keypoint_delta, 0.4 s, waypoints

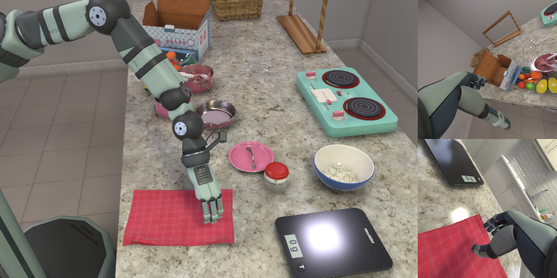R -15 686 595, -1 100 1, 37 1 -93, 42, tips 13 12 104, 17 67 106, 3 67 105, -11 67 103. L -364 296 1271, 0 100 0, -61 0 -79, 81, tips 13 10 103, 18 -89 104, 3 -89 105, -11 -90 102. Camera 741, -2 63 78, 100 3 0

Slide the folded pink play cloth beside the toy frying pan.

R496500504493500507507500494t500494500i500506500m500506500r500507500 L499500500501500500501500500
